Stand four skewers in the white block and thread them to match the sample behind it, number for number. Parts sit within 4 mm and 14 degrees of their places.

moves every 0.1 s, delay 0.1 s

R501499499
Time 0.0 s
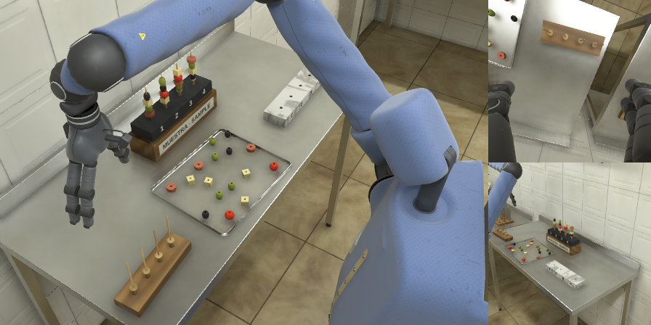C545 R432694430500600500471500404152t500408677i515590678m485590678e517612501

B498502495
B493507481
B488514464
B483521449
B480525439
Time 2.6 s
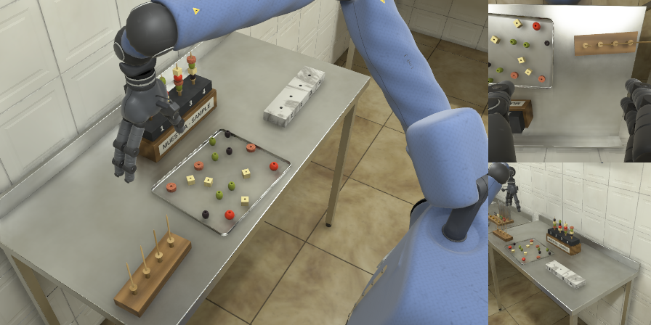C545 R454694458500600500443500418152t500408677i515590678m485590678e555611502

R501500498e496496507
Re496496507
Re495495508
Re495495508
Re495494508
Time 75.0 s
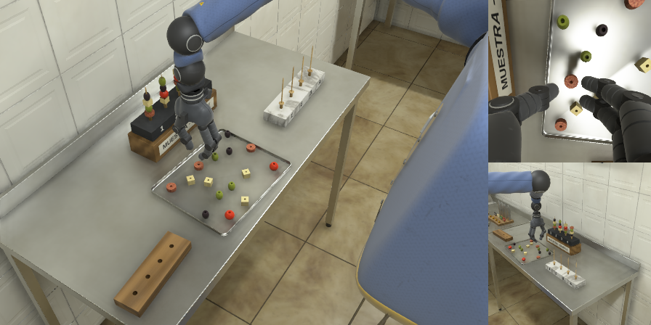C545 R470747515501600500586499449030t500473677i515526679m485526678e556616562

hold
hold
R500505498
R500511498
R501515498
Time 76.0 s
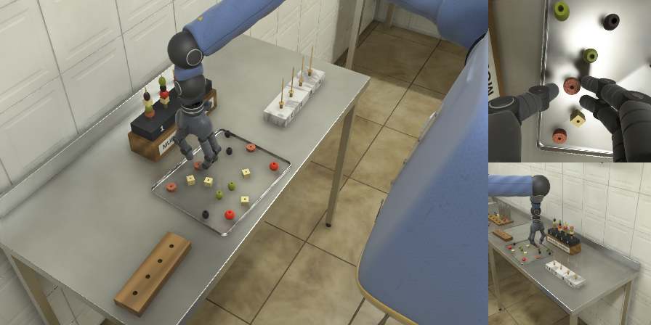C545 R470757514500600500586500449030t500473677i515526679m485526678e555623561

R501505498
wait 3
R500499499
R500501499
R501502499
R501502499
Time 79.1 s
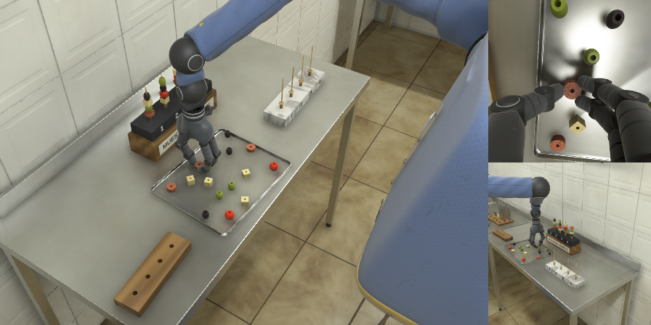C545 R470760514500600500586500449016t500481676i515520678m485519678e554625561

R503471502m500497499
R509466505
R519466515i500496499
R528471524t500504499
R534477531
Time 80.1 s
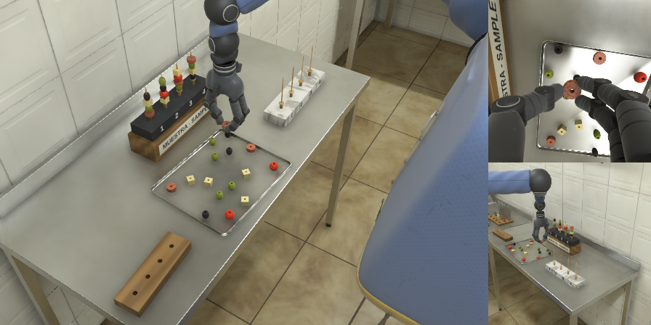C545 R492736534499600501586501450016t500481677i515520678m485519678e584609575

R536480532e545489510
R536480532e544489508
R536480532500500499500e545493507
R535480532e544493505
R535481532
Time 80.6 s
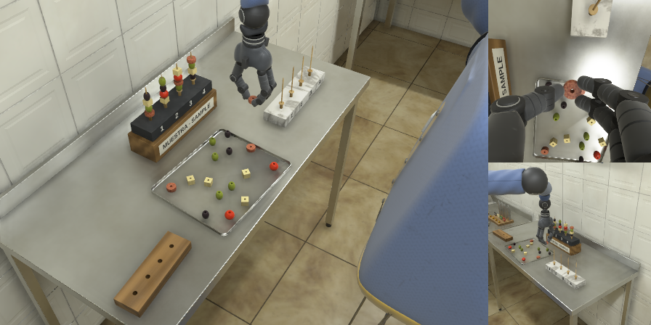C545 R511726552499600501586501450016t500481677i515520678m485519678e609604580

R535481531
R532483528
R526485523e531496500
R519488516e520493499
R512492510e512493499
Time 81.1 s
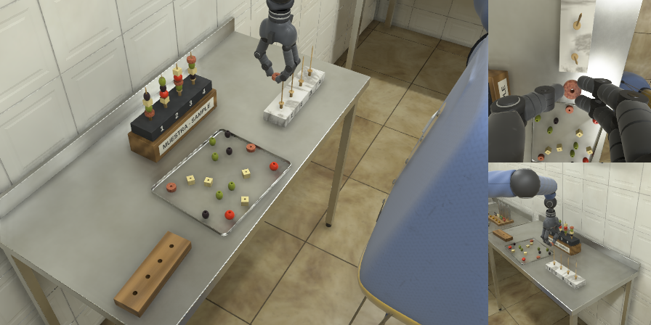C545 R528718569499600500586501450016t500481677i515520678m485519678e631601581

R506496504e504496499
hold
hold
hold
hold
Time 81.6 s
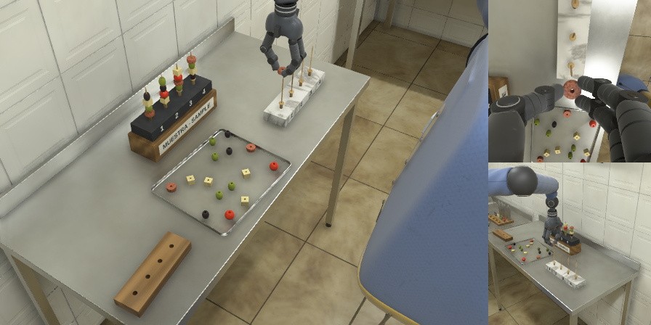C545 R531716572500600500586500450016t500481677i515520678m485519678e634598581

R503503502
R504508506
R504511505
R502510502
R500508500
R500507499
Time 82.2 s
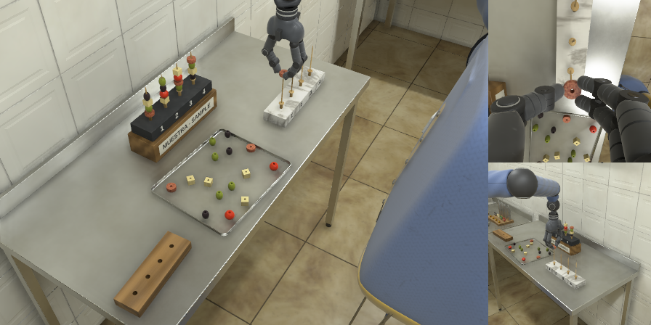C545 R532720574500600500586500450016t500481677i515520678m485519678e634600581

R500508498
R501511498
R501516498
R500521498
R500524498e493510501
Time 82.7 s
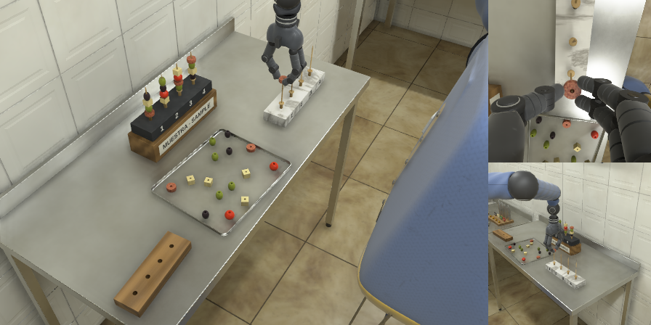C545 R532727574500600500586500450016t500481677i515520678m485519678e633603582

R501525499e494510501
R500525498e494511501
R500525498
R500521499
R501517499
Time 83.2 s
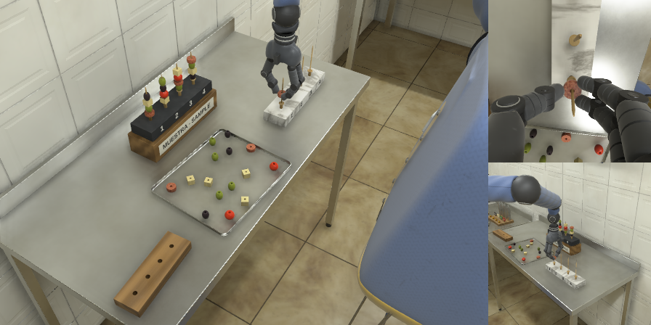C545 R532741574500600500586500450016t500481677i515520678m485519678e629608582

R500510498
R501505498t500503499m500498500
Rt500501500i500499500m500499500
Rt500499500i500501500m500501500
Rt500498500i500502500m500502500
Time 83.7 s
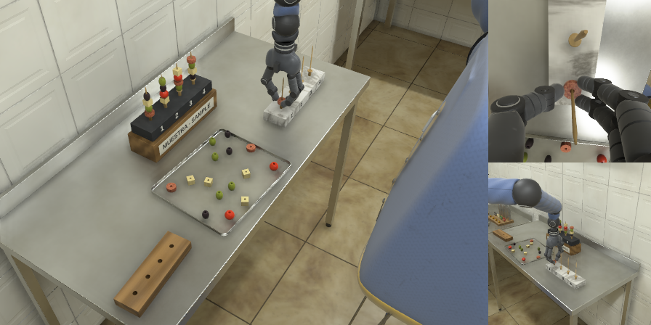C545 R532747574500600500586500450016t500481677i515520678m485519678e628611582

R500499498t500497500i500504500m500504500
Rt500496500i500505500m500505500
Rt500494500m500505500
R500498499m500503500
hold
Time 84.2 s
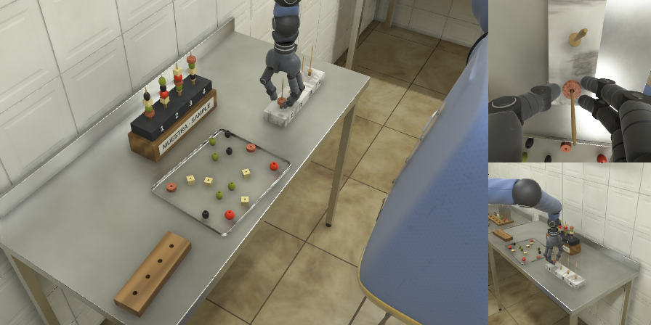C545 R532747574500600500586500450028t500475677i515526679m485525678e628611582

hold
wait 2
R500486498
R500473498
R500458498
R500451498
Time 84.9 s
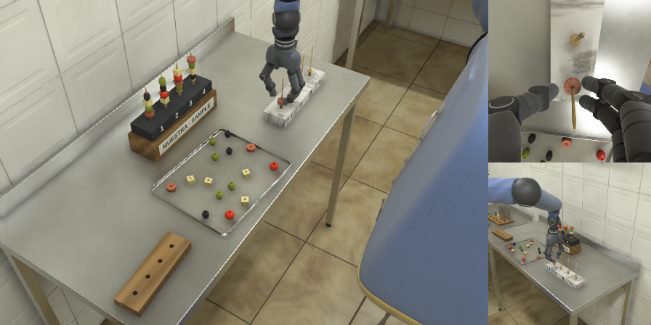C545 R532742574500600501586501450030t500473677i515526679m485525678e630609582

R498446496
R494451492t500504500i500495500m500496500
R483472481t500504499i500497499m500497499
R471497470t500503500i500496500m500497500e466497500
R466514464t500503499i500497499m500498499e455501499
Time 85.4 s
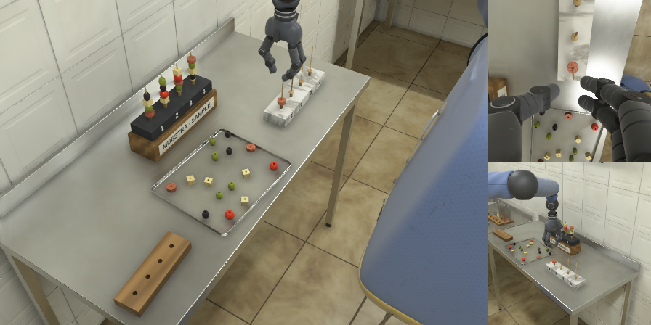C545 R529719571499600501586501450025t500475677i515523678m485523678e632602582

R466519464t500500501i500499500m500501500e454507498
R467520464t500501500m500499500e457510498
R468521463t500499500e458512497
R468520464e458512495
R468520464e456512493
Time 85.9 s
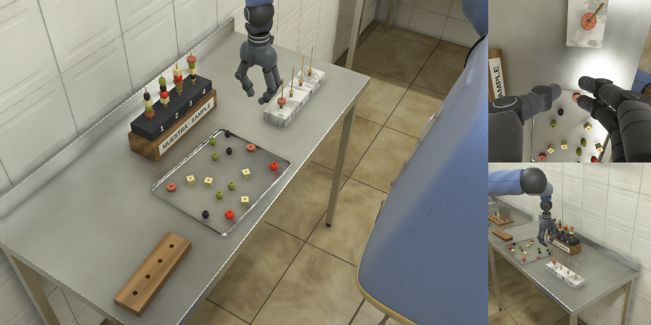C545 R511729552500600501586500449022t500477677i515521678m485522678e608604580

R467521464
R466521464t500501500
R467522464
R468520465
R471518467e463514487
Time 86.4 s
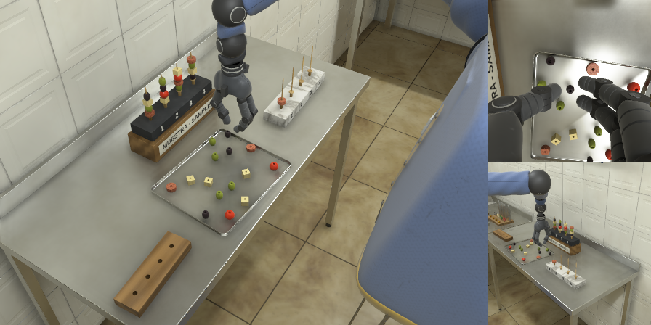C545 R494741534501600500586500449022t500477676i515521678m485521678e583611575

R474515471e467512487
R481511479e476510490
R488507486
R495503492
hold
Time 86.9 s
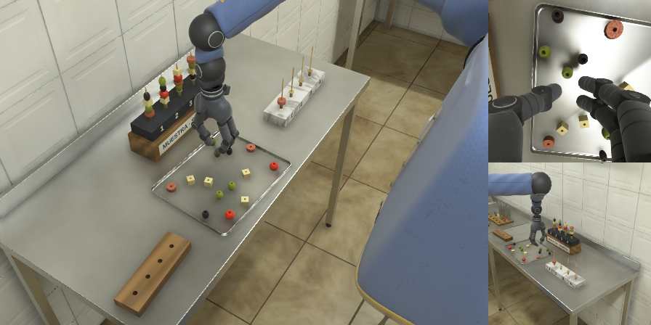C545 R482749521500600500586500450022t500477676i515521678m485521678e567616568

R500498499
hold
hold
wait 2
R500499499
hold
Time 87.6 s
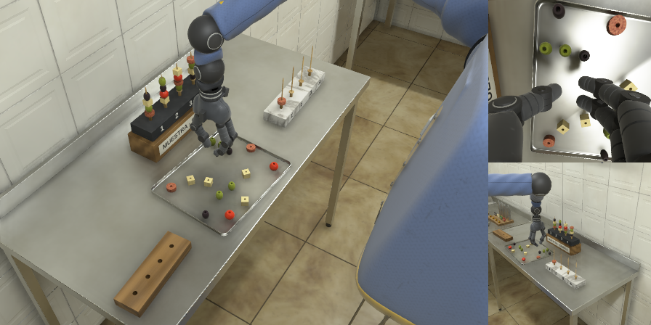C545 R482750521500600500586500450022t500477676i515521678m485521678e567617568

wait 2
R501498500500505500500
R501498502500510500500
R502499504500514500500
R502499504500517500500
R502499503500518500500
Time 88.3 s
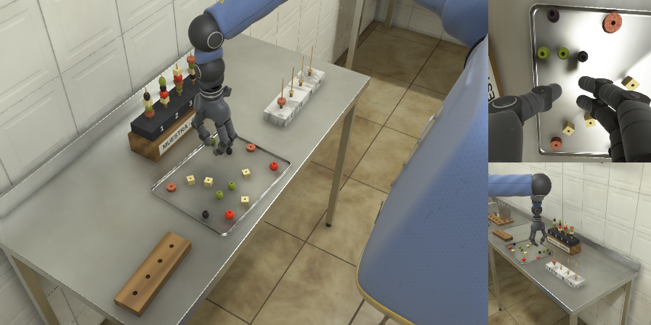C545 R482749522500600500579500439022t500477676i515521678m485521678e568618569

R501498503500518500500
R501498503501518500500
R502498503501519500500e502504501
R502499503500519500500
R502499503500518500500
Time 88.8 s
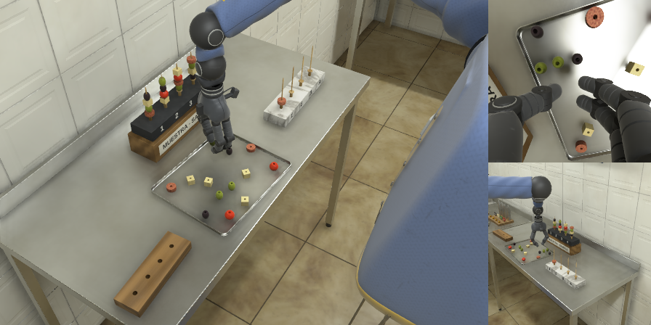C545 R483749525500600500555500416022t500477676i515521678m485521678e571620570

R502499503500518500500
R501498503500519500500
R501498504500519500500
R502498503500518500500e503504501
R502499503501518500500
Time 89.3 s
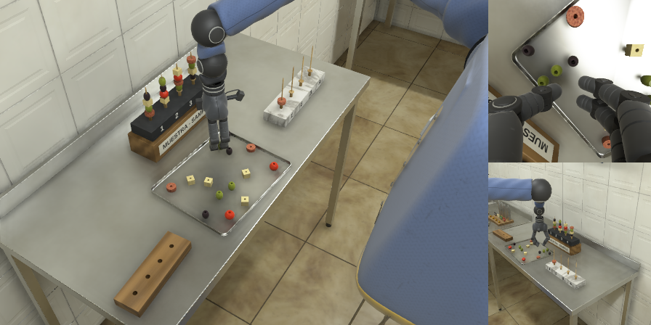C545 R483749527500600500523500403022t500477676i515521678m485521678e573623571

R501499503501518500500
R502499503500518500500
R502498504500518500500
R502498504500519500500
R501498503500519500500e503504501
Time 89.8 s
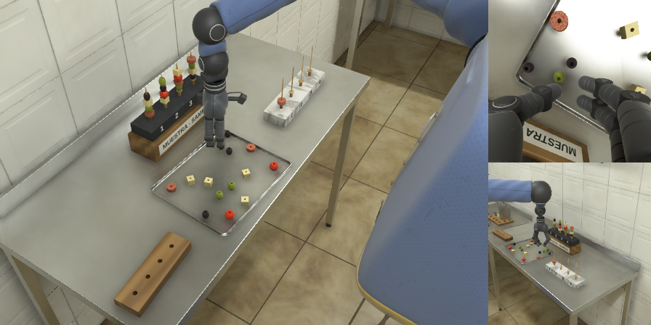C545 R484749530500600500490500400022t500477676i515521678m485521678e575625572

R502498503500518500500
R502499503500518500500
R502499503500518500500
R502499503501518500500
R501498503501515500500
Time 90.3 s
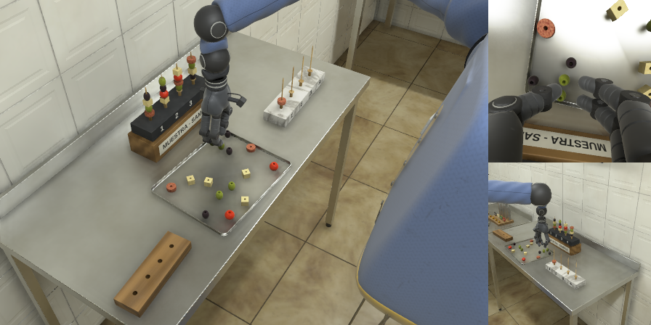C545 R485749532500600500457500410022t500477676i515521678m485521678e578627572

R501498503500512500500
R501498501500507500500
Re499498500
hold
hold
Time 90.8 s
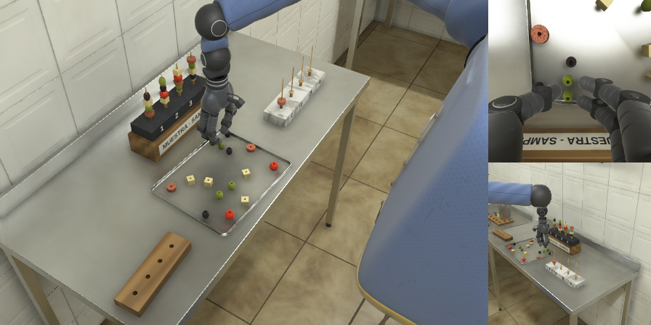C545 R485749534500600500442500419022t500477676i515521678m485521678e579628573

hold
hold
R502506500
R504514501
R504518501
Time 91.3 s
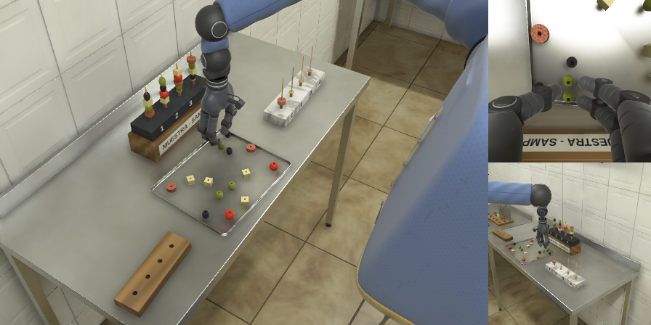C545 R486751534500600500442500419022t500477676i515521678m485521678e579628573

R502517500
R501515499
R501511498
R500505498
hold
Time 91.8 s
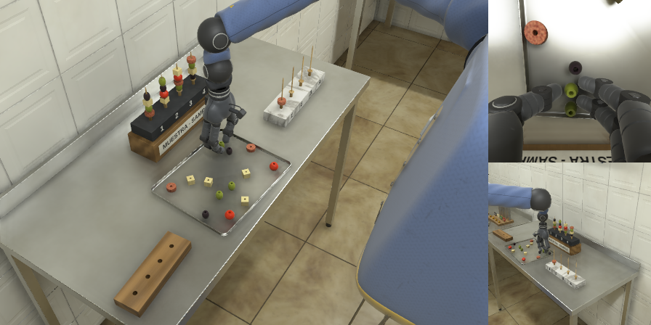C545 R486759535500600500442500419022t500477676i515521678m485521678e579633572

R501499499
R501499499t500504500i500496500m500496500
Rt500505500i500495500
Ri500495500m500496500
Rt500505500i500495500m500495500
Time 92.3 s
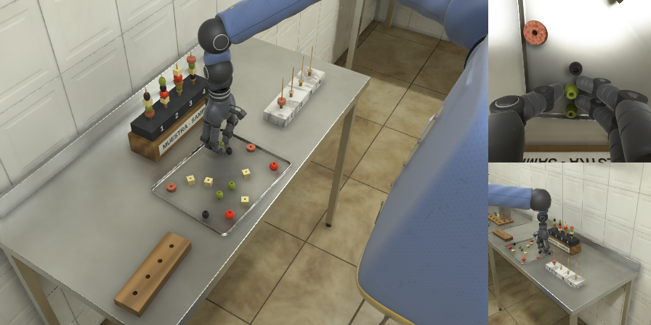C545 R486760535500600500442500419015t500481676i515518678m485518678e579634572

Rt500505500i500495500
Rt500505500i500495500m500495500
Rt500501499i500499499m500499499
Rt500504498i500497498m500497499
Rm500498499
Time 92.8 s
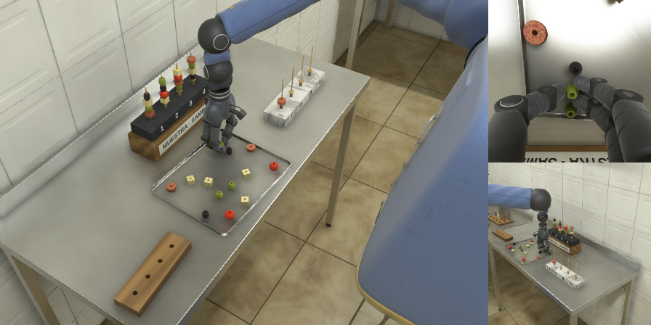C545 R486760535500600500442500419009t500484677i515515678m485515678e579634572

Ri500496499m500497499
hold
R500497499
R500491499
R501483499
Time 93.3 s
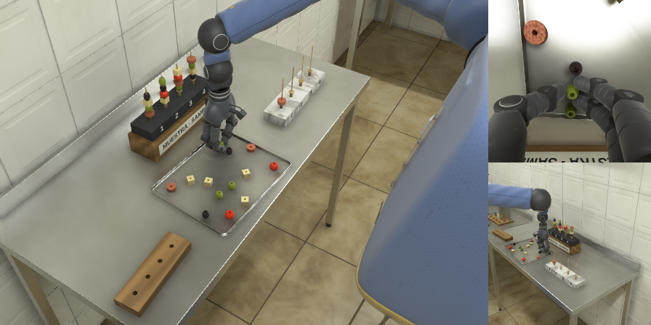C545 R486759535500600500442500419008t500484677i515515678m485515678e579634572

R503477500
R506475503500499500500e508487504
R510477506500496500500e511486505
R513479508500491500500e515487506
R514480510500486500500e516487506
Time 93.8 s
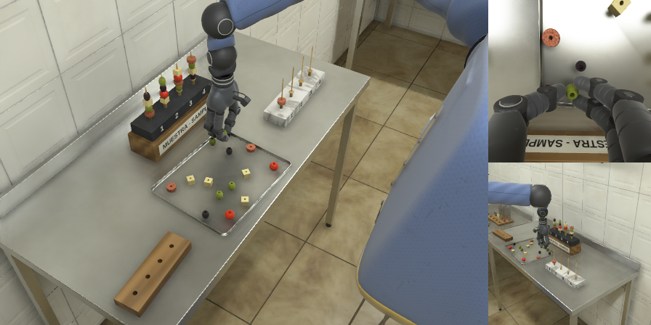C545 R490749537500600500445500416008t500484677i515515678m485515678e583627574

R515481512500483500500
R516483512500482500500
R517484512500482499500e514472505
R518485512500481499500e514472504
R517484513500481499500e517482504
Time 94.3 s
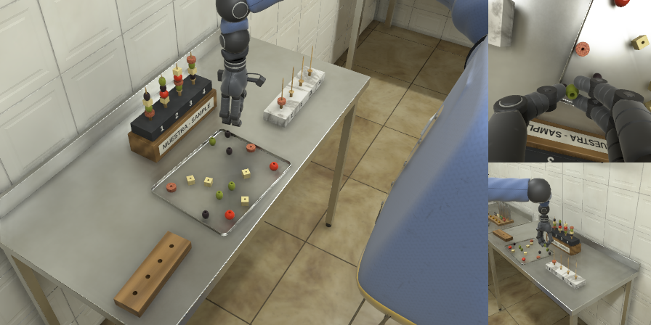C545 R498740544499600500474500403008t500484677i515515678m485515678e592618578

R518486513500482500500e522489505
R518486512500482500500e521491504
R519487513500482499500e521491504
R518487513500482499500
R517486513500482500500
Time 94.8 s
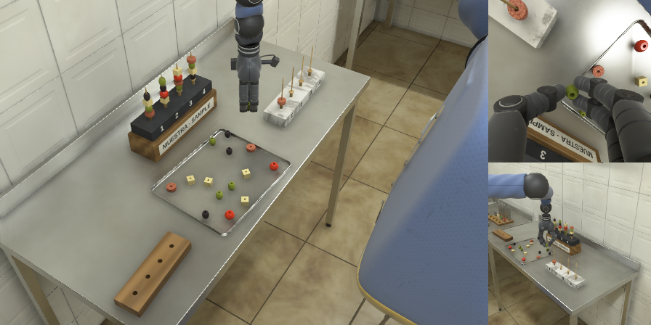C545 R507734551500600500508500400008t500484677i515515678m485515678e603610580

R518487512500481500500
R519486513500481500500
R518486513500482499500
R518487512501482499500
R518487512501482500500
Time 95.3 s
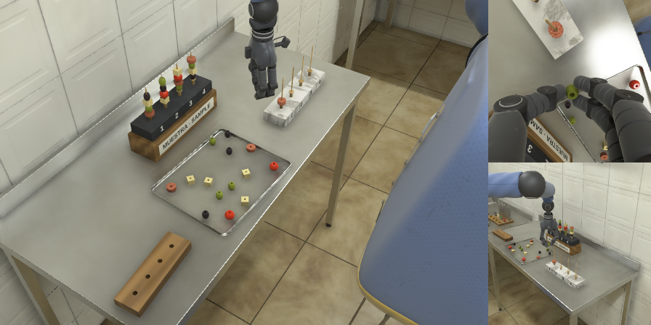C545 R516727559500600500541500409008t500484677i515515678m485515678e615606581

R518487513500482500500
R518486513500482500500e522494500
R518487513500481499500e521492500
R518486513500481499500e522494500
R518486512500482499500e519495499
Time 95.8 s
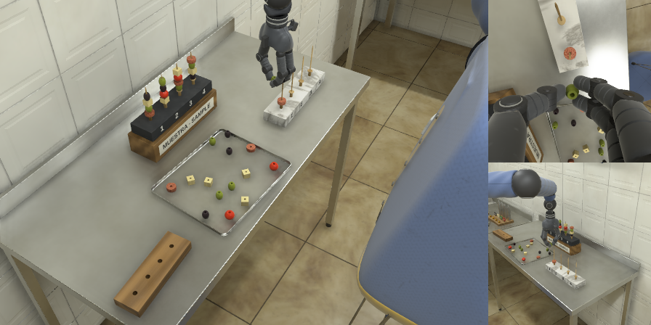C545 R526721567500600500569500428008t500484677i515515678m485515678e627602581

R517487512500483500500
R515489510500485500500
R511491508501488500500
R506495503501493499500
hold
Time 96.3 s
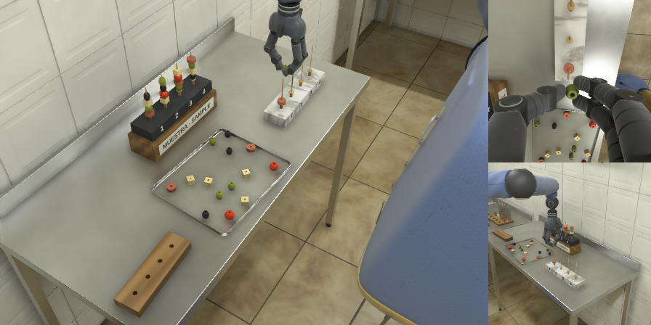C545 R533716573499600500586501449008t500484677i515515678m485515678e637600581

hold
hold
hold
R499503501
R498508503
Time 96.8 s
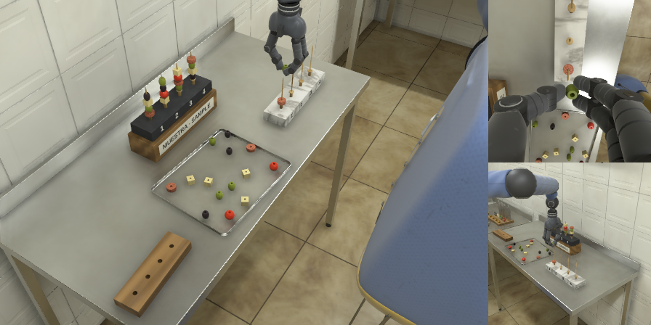C545 R533716573500600501586500449008t500484677i515515678m485515678e636600581

R498510503
R498510501
R499508499500500501500
R500507498
R501507498
